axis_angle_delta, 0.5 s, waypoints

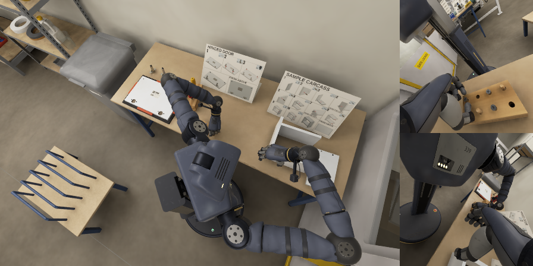R 347 -14 305, 0 0 -100, -68 73 0, 68, tips 15 5 124, 21 88 125, 4 88 125, -13 88 122, -28 90 109. L 195 359 44, -3 -4 -100, 56 83 -5, 11, tips 18 -29 106, 18 -65 108, 6 -44 74, -10 -40 66, -21 -39 59. Base. Camera 39 -175 1282, 5 41 -91, 92 -37 -11

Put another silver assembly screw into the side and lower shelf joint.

right position: 0.0 0.0 0.0; gripper: 6.9; thumb: 0.0 0.0 0.0; index: 0.0 0.1 0.0; middle: 0.0 0.0 0.0; ring: 0.0 0.0 0.0; little: 0.0 0.0 0.0
left position: 0.2 -0.2 -0.4; gripper: 1.1; thumb: 0.0 0.0 -0.1; index: 0.0 0.0 0.0; middle: 0.0 0.0 -0.1; ring: 0.0 0.0 0.0; little: 0.1 0.0 0.0
base: 0.0 0.0 0.0
